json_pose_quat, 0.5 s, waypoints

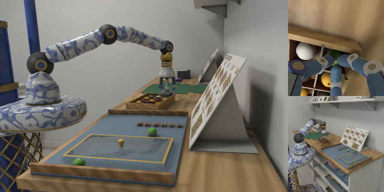R 579 363 45, 1 0 -100, 89 -45 1, 9, tips 0 -13 146, 11 6 146, -11 6 147. Base. Camera 729 -1019 307, -20 96 -19, 98 19 -4
{"arm": {"position": [0.579, 0.363, 0.045], "rotation": [0.003, 0.853, 0.522, 0.001], "gripper": 0.009, "thumb": [0.000, -0.013, 0.146], "index": [0.011, 0.006, 0.146], "middle": [-0.011, 0.006, 0.147]}, "base": [0.000, 0.000, 0.000]}

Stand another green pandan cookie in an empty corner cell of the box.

{"arm": {"position": [0.579, 0.363, 0.070], "rotation": [0.003, 0.853, 0.522, 0.002], "gripper": 0.010, "thumb": [0.000, -0.013, 0.147], "index": [0.011, 0.006, 0.147]}}
